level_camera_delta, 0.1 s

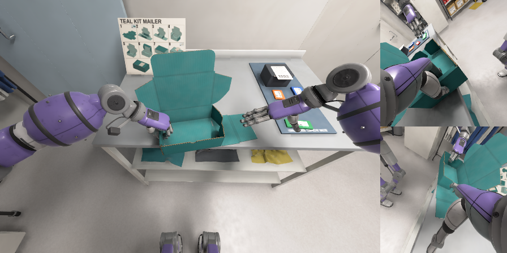R 296 409 283, 12 99 -2, -98 12 18, 96, tips 17 -31 114, 27 143 97, 4 153 103, -18 145 97. L -112 459 282, -6 100 7, -100 -5 -8, 3, tips 15 -38 123, 22 -56 124, 8 -55 123, -10 -43 55. Base. Head 0 54. Camera 1326, 0 81 58, 100 0 0

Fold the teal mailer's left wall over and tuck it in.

Rt500500500i500500500m500503496r500500500 L500500500500500500497t501466482i498518491m497515492r500500500 B500500500 E501500
